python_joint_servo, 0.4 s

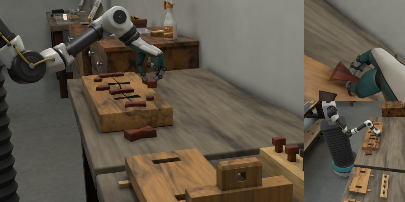R joints 23 13 93 -5 -83 28, 542 -362 123, 0 0 -100, 86 -51 0, 16, tips 16 29 124, 24 61 126, 6 60 125, -10 43 56, -22 42 51. Torso joints 375. Base. Camera -380 -1654 443, 56 79 -24, 81 -59 -5
arm.servo_j([0.407, 0.234, 1.624, -0.084, -1.442, 0.490])
arm.gripper.move(0.016)
arm.move_thumb(0.016, 0.029, 0.124)
arm.move_index(0.024, 0.061, 0.126)
arm.move_middle(0.006, 0.060, 0.125)
arm.move_ring(-0.010, 0.043, 0.056)
arm.move_little(-0.022, 0.042, 0.051)
torso.move(0.375)
base.move(0.000, 0.000, 0.000)

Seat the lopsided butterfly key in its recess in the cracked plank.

arm.servo_j([0.407, 0.237, 1.625, -0.080, -1.441, 0.491])
arm.gripper.move(0.002)
arm.move_thumb(0.017, 0.038, 0.122)
arm.move_index(0.023, 0.056, 0.124)
arm.move_middle(0.006, 0.056, 0.123)
arm.move_ring(-0.010, 0.042, 0.056)
arm.move_little(-0.021, 0.041, 0.051)
base.move(0.022, 0.091, -0.103)
